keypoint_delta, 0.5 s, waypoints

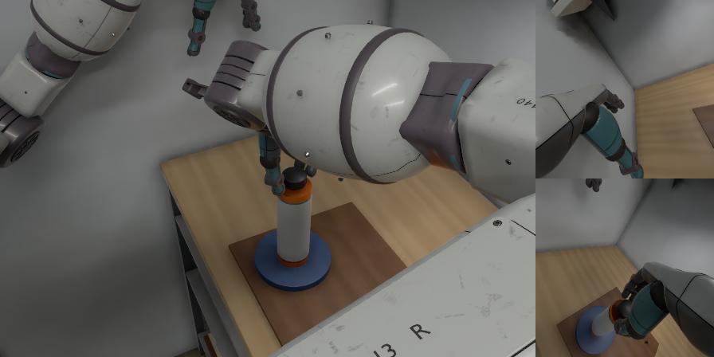R 28 545 637, 1 100 -2, 63 1 78, 48, tips 21 24 153, 29 93 154, 6 92 154. L -87 425 895, 0 100 0, -71 0 -71, 119, tips 21 13 152, 30 -130 154, 6 -130 154. Camera 767, -1 66 75, 100 2 0

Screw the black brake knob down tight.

R501501496545499493448499514t500500500i500499500m500500500 L500501501500500499500500499
